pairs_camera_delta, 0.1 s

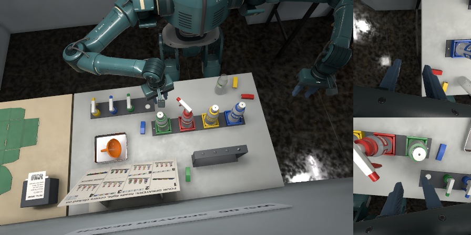R -67 -77 852, 2 35 94, -90 42 -13, 34. L 508 -98 844, 0 47 88, -99 -12 6, 40. Base. Camera 1021, -1 -34 -94

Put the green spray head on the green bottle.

R: position x=-46 y=-10 z=+9 rotation rx=+0.1 ry=+2.0 rz=+5.6 | L: position x=+0 y=+0 z=+0 | base forward=+0 left=+0 turn_left=+0.0
